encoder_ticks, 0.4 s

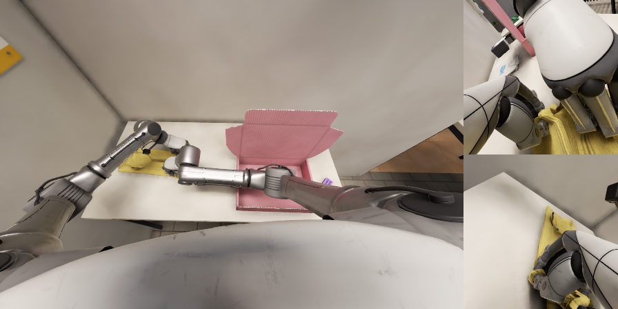R joints 34 1 -70 86 22 -57 15, 463 220 15, 1 1 -100, 40 92 1, 2, tips 19 48 129, 24 65 134, 7 67 133, -11 68 131. L joints 31 40 -43 91 83 -68 -63, 564 190 16, 0 -1 -100, 11 99 -1, 4, tips 18 -46 129, 24 -64 133, 6 -67 133, -11 -67 131. Torso joints 842. Base. Camera 121 -7 725, 51 -7 -86, -13 -99 0
2430,2064,1256,3031,2295,1399,2220,2,19,48,129,24,65,134,7,67,133,-11,68,131,2402,2504,1561,3079,2989,1271,1336,4,18,-46,129,24,-64,133,6,-67,133,-11,-67,131,842,0,0,2048

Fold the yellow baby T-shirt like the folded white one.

2430,2064,1256,3025,2299,1399,2219,11,16,37,134,25,66,135,6,68,135,-11,67,131,2402,2502,1559,3073,2988,1272,1332,10,16,-38,133,24,-64,135,6,-65,134,-11,-63,131,841,0,0,2048
